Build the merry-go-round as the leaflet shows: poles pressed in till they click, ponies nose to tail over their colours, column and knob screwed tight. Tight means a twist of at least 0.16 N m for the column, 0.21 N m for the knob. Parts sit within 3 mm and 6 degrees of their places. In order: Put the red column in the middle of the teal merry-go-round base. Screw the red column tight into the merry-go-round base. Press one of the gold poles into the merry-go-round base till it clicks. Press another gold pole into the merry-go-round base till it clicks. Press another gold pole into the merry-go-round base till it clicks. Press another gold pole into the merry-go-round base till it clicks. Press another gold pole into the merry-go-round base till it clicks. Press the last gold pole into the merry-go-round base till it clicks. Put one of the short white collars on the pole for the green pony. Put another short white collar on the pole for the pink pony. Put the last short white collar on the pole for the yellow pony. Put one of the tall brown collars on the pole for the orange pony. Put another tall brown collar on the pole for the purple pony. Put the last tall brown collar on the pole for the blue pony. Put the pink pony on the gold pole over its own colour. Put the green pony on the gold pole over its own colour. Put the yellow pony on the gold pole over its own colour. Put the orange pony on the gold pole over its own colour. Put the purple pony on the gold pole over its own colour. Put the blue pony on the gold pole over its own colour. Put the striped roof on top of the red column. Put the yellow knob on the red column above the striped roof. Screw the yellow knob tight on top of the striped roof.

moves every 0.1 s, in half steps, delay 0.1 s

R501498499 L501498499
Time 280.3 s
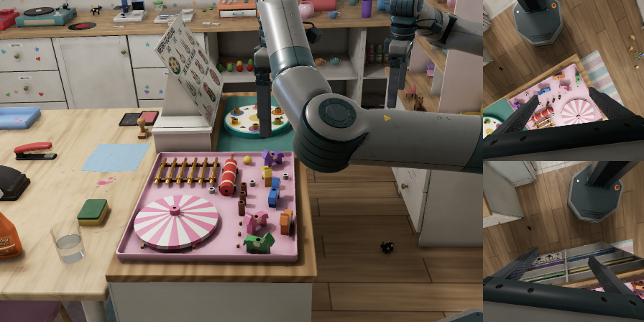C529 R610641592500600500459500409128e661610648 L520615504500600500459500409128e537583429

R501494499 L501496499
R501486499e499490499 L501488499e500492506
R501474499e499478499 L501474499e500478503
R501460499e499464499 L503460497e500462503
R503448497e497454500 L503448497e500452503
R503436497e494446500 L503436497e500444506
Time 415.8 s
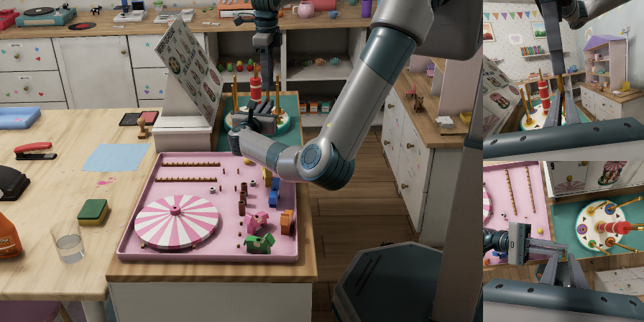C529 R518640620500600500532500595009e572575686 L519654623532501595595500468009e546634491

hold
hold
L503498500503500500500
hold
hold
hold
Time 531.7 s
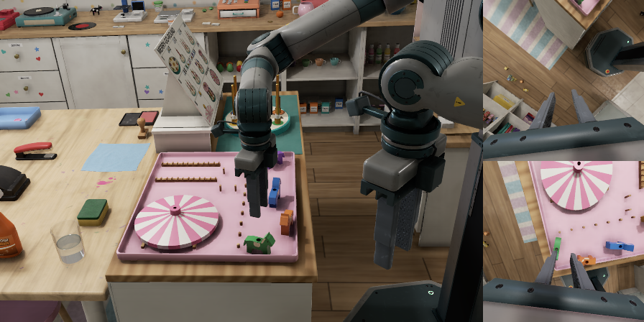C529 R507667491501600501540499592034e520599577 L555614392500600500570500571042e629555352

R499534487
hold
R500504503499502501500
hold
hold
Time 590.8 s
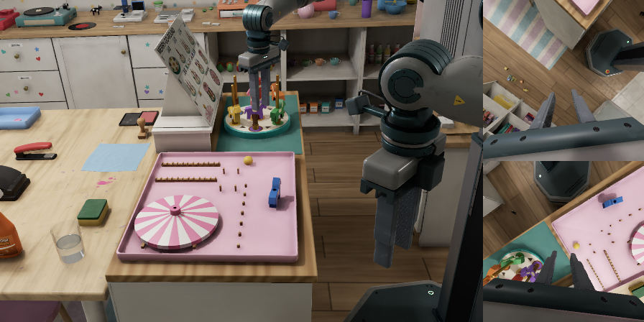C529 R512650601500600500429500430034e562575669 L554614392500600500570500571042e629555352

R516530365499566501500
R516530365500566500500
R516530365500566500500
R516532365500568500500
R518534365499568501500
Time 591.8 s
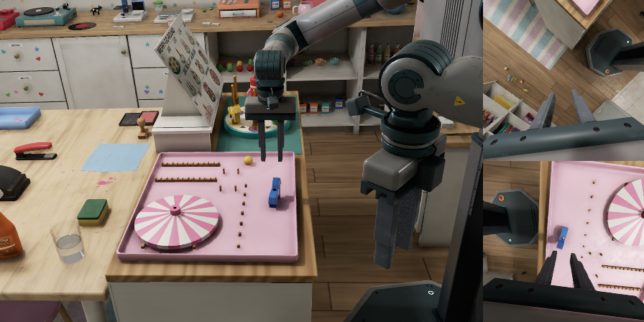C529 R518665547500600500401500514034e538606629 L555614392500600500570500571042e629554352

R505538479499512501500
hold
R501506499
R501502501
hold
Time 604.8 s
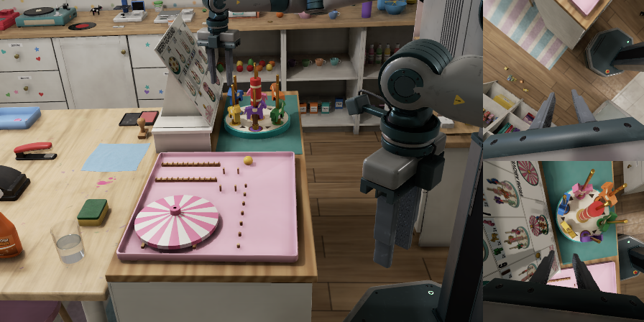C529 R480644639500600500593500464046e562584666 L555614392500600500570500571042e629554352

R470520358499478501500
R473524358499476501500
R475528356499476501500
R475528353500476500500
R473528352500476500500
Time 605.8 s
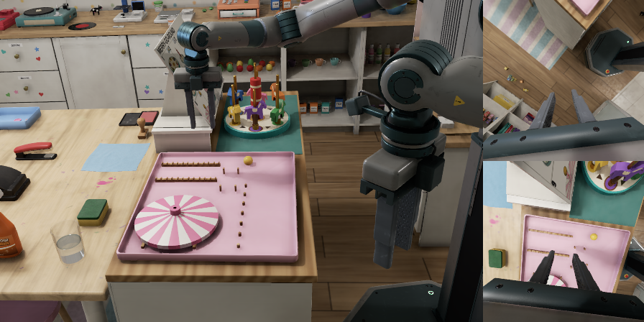C529 R468655580501600500600499496046e537598633 L554614392500600500570500571042e629554352

R466522356499476501500
R466522359500478500500
R469520362500478500500
R470522363499476501500
R469524362500476503500
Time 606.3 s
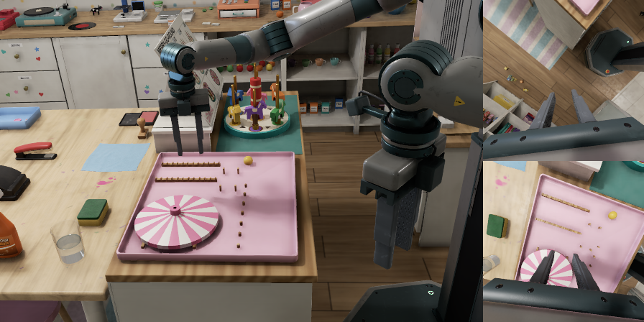C529 R461660551501600500599499512046e525600610 L554614392500600500570500571042e629554352

R466528362500476503500
R465532360500478503500
R469536376499480501500
R477544412500486503500
R487542449500492503500
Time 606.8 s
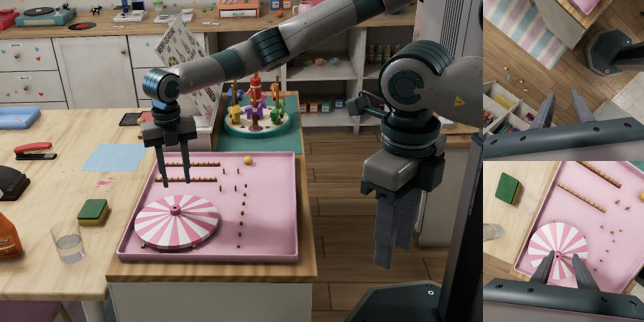C529 R454666524501600500596499528046e519597582 L554614392500600500570500571042e629554352

R495530480
hold
hold
hold
hold
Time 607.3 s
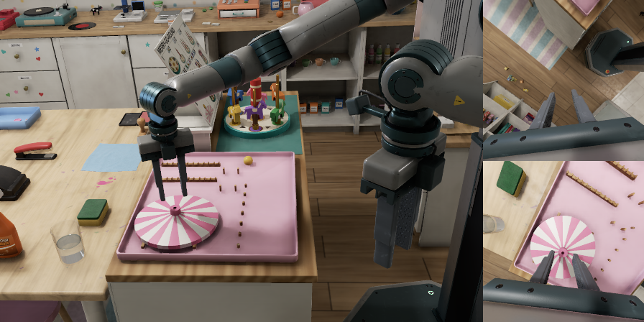C529 R453671519500600501595499530046e519597573 L555614392500600500570500571042e629554352

hold
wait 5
R501498504
hold
hold
hold
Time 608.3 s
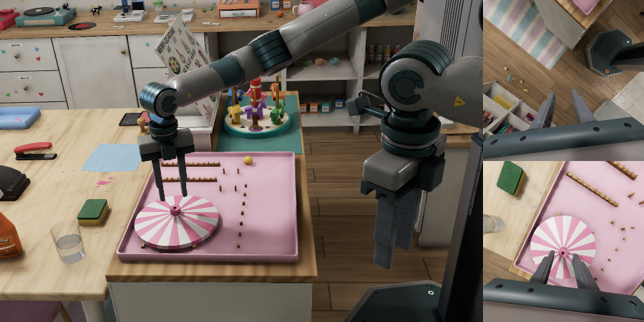C529 R453671519500600501595500530046e519597573 L555614392500600500570500571042e629554352

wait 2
R503520497500498500503
R504542493
R504560493499500501497
R501560499499500501500
R501544501
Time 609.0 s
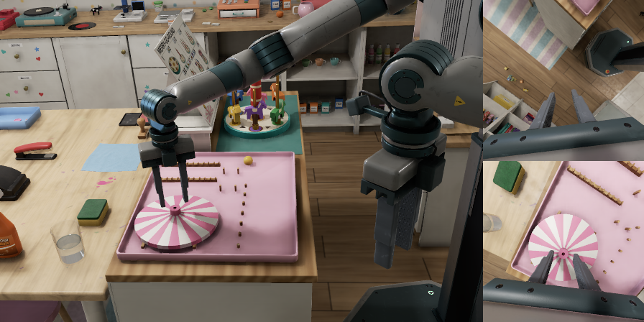C529 R453677518500600500595499531045e520599571 L555614392500600500570500571042e629554352

hold
R503508503500500500500
hold
R501498501
R501496501500500500460
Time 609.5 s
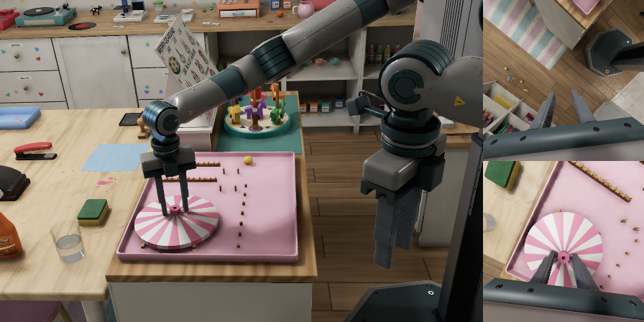C529 R453683518500600500595500530044e521600568 L555614392500600500570500571042e629554352

R501496501500500500460
R503498503500500500460
R503498503500500500490
R503498503500500500490
R503498503500500500490
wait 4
R503472503
R503442503
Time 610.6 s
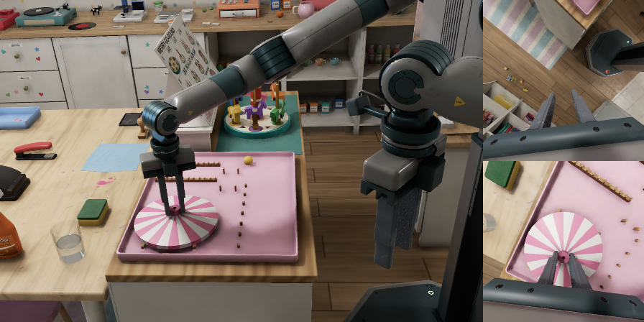C529 R453683518501600500595499530027e521600568 L555614392500600500570500571042e629554352

R504406504
R509388513499502501500
R529386533499504501500
R549396558500508500500
R567408586499510499500e513514616
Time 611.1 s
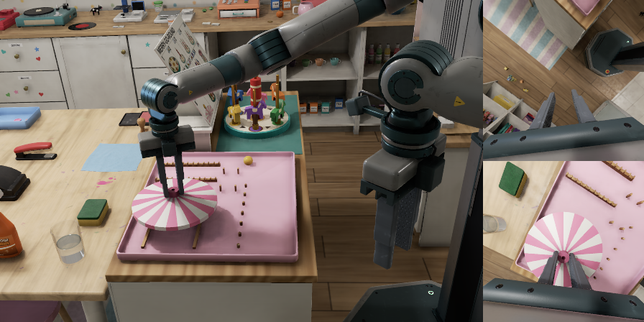C529 R454667520499600500596500529027e519597577 L554614392500600500570500571042e630554352

R577420603500512497500e521512628
R580426611500514497500e521494636
R581428610500514497500e517466641
R583430609500514497500e520456638
R584432607500514497500e525448635
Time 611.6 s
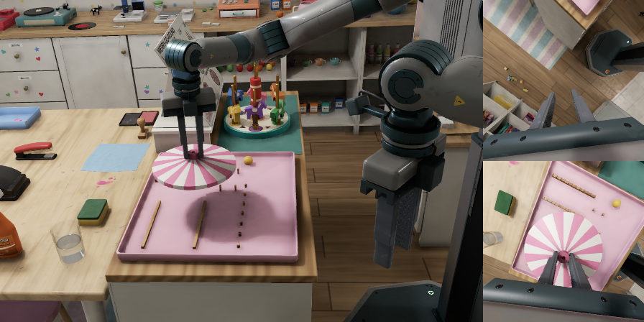C529 R468650539499600500598501521027e522597604 L554614392500600500570500571042e630554352

R586434612500514497500e533444631
R584436616500514497500e543450627
R580438620500516497500e550452623
R571440622500516497500e554440622
R564448627500516497500e561440618
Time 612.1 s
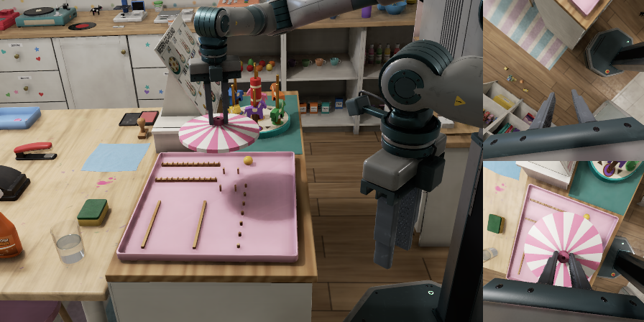C529 R484638561499600500599501511027e529587631 L555614392500600500570500571042e630554352

R558456629500514497500e571446614
R549466637500514497500e582458607
R541470643500514500500e590456605
R535472648500516500500
R531474652500516500500
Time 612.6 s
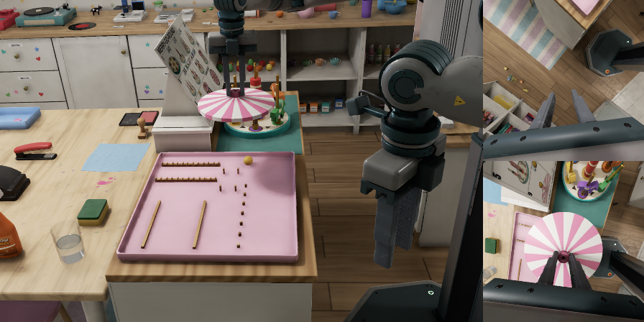C529 R495630587500600500600500501027e544576655 L554614392500600500570500571042e630554352

R529476648500514500500
R528476647500514500500
R527476642501514499500
R525476638503514500500
R523480618503512500500
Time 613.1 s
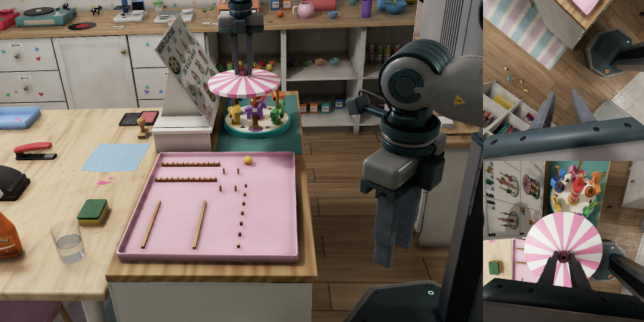C529 R500625617500600499600500491027e565567672 L555614393500600500570500571042e629554352

R521484593501510501500
R515490557
hold
hold
hold
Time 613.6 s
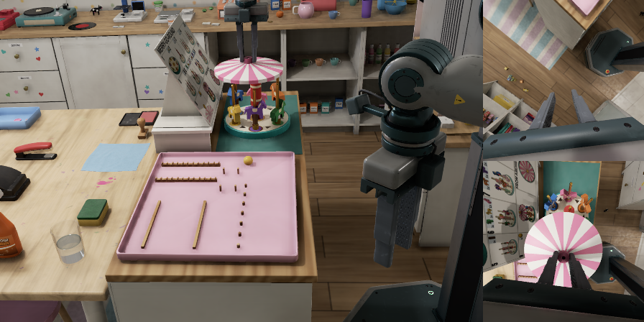C529 R504623634500600500599500485027e577561678 L555614393500600500570500571042e629555352

hold
hold
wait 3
R503496497
hold
hold
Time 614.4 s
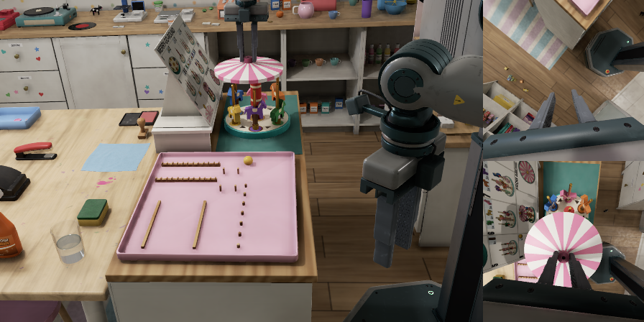C529 R504623634500600500599500485027e577561678 L554614393500600500570500571042e629555352

hold
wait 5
R505498520
R509500541
R514502564499500499500
R516502578
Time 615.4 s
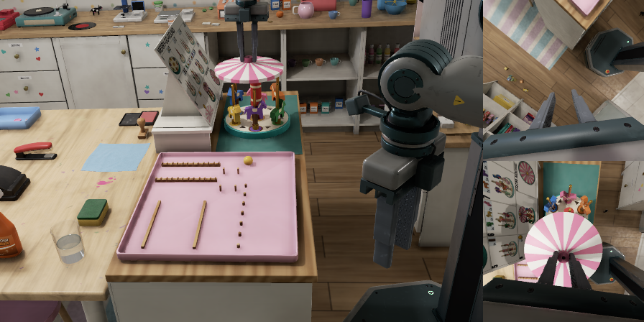C529 R504623636500600500599500485027e578560679 L554614392500600500570500571042e629555352

R516504587
R514506588
R514506588
R514506588
R513504581
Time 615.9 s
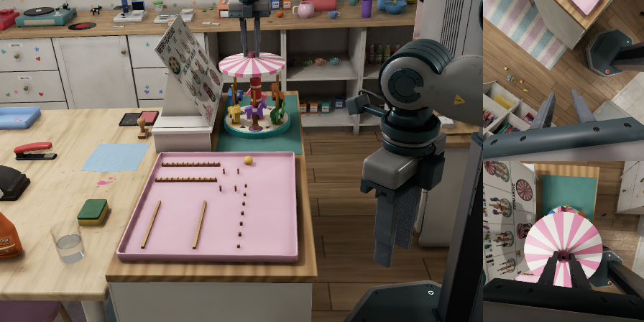C529 R507625653501600499599499485027e587556682 L555614393500600500570500571042e629555352

R512502568
R510500543
R506498521
hold
hold
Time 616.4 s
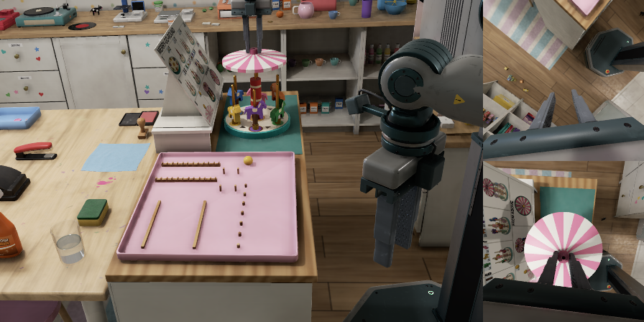C529 R508626665501600499599499485027e591553683 L555614393500600500570500571042e629555352

hold
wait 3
R504498499
R507502499
R509508497
R506510497
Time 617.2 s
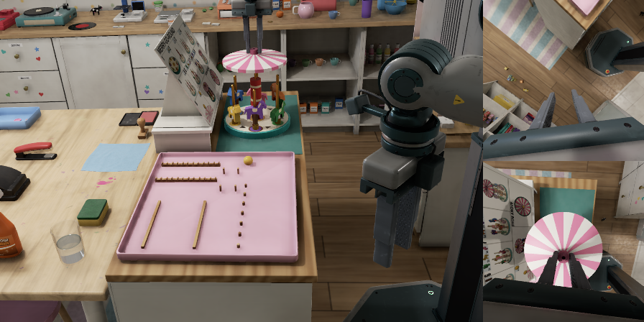C529 R509627666501600499599499485027e592553683 L554614393500600500570500571042e629555352

hold
R504504499
hold
hold
hold
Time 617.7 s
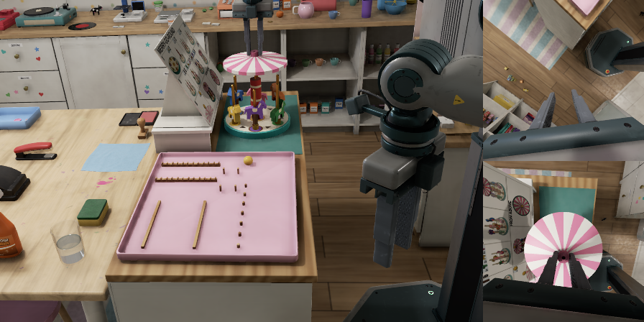C529 R509629666500600499599500485027e592553683 L554614393500600500570500571042e629555352

R504516499
R507536499
R506552497
R506558497
R506568497
R504578499
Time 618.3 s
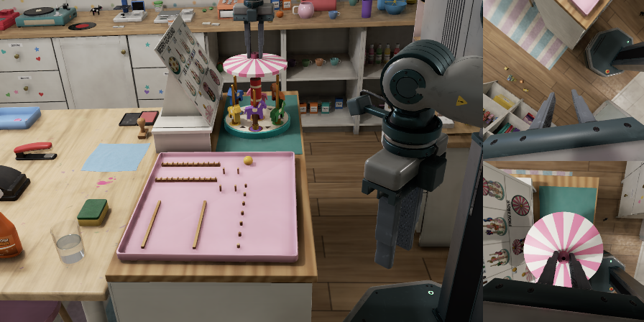C529 R509631666499600500599501484028e592553683 L555614392500600500570500571042e629554352

R501556501497500494500
hold
hold
hold
hold
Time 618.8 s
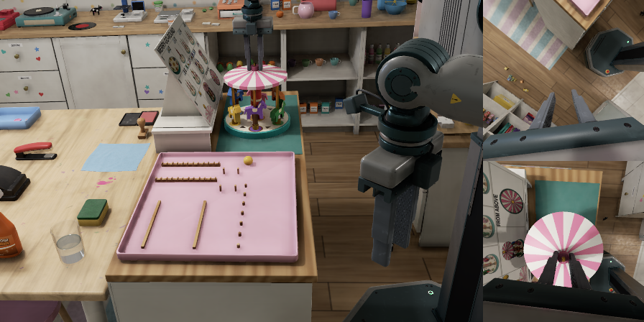C529 R509642666501600499599499485027e590556683 L554614393500600500570500571042e629555352

hold
R501496499500500500500
hold
hold
hold
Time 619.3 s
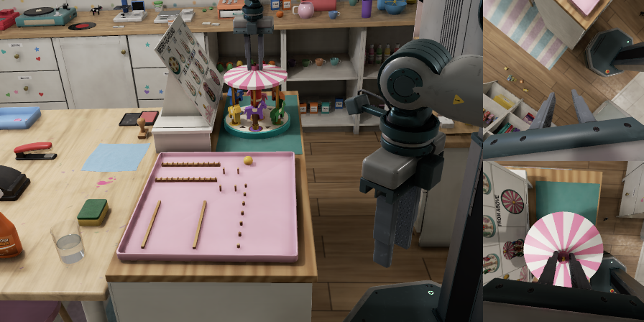C529 R509642666500600500599500485027e591556683 L554614393500600500570500571042e629555352

hold
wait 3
R503498500500500500521
hold
hold
R501498499
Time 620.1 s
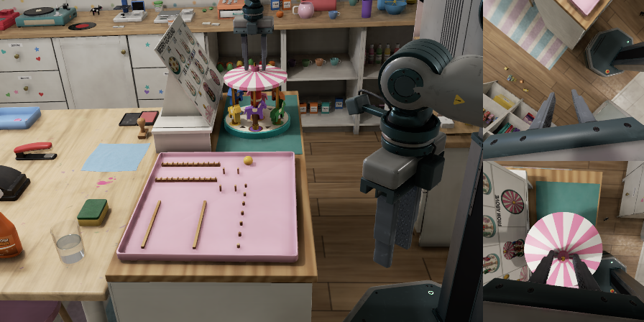C529 R509642666500600500599500485048e591556683 L554614393500600500570500571042e629555352

R503492497
R504470496
R506446495500498500496
R505434487500486500500
R502438473500474500500
